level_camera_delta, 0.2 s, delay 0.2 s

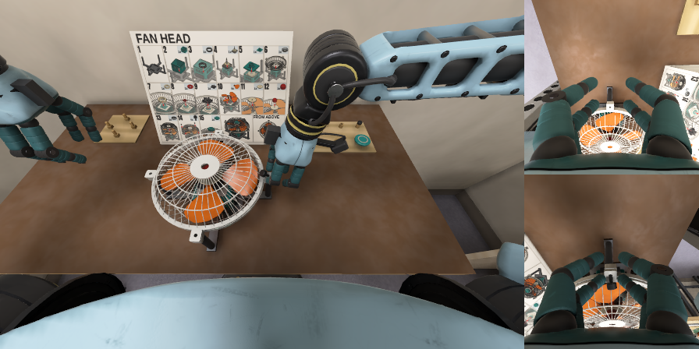R 35 324 209, -21 98 -3, -3 -3 -100, 18, tips 19 -18 131, 19 17 131, -19 16 130, -19 -17 130. L -349 248 223, 0 100 0, 3 0 100, 36, tips 19 26 131, 19 -26 131, -19 -26 131, -19 26 131. Base. Head 0 57. Camera 444, 0 84 54, 100 0 0

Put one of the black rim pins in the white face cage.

R499497500500500500511t500495500i500506500m500506500r500494500 L500500500i500500500m500500500r500500500 B500500500
